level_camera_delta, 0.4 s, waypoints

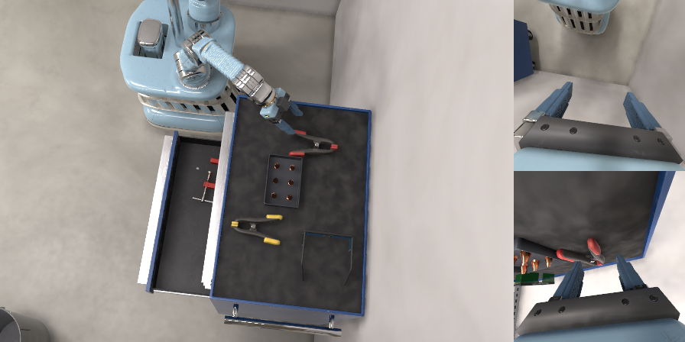R 180 1440 667, 68 68 -27, 37 0 93, 60. L 207 1562 1436, 0 100 0, 11 0 99, 94. Camera 1893, 4 94 33, 100 -4 0

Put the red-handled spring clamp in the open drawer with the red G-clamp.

R527542490500499499500 L500500500
